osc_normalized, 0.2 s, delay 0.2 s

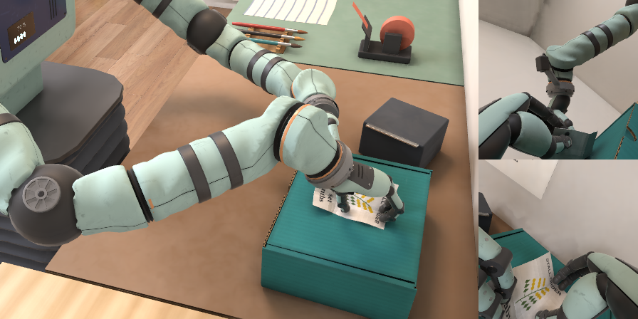R 673 -113 101, 4 26 -96, 100 8 6, 40, tips 13 13 105, 17 65 105, 3 66 106. L 611 -72 125, 33 -80 -50, -19 47 -86, 0, tips 12 -34 104, 17 -45 104, 4 -42 105. Base. Camera 657 -693 642, -22 74 -63, 96 28 0

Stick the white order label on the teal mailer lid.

[0.000, 0.000, 0.000, 0.000, 0.000, 0.000, 0.00, 0.000, 0.000, 0.000, 0.000, 0.000, 0.000, 0.000, 0.000, 0.000, 0.000, 0.000, 0.000, 0.000, 0.000, 0.000, 1.00, 0.000, 0.000, 0.000, 0.000, 0.000, 0.000, 0.000, 0.000, 0.000, 0.000, 0.000, 0.000]
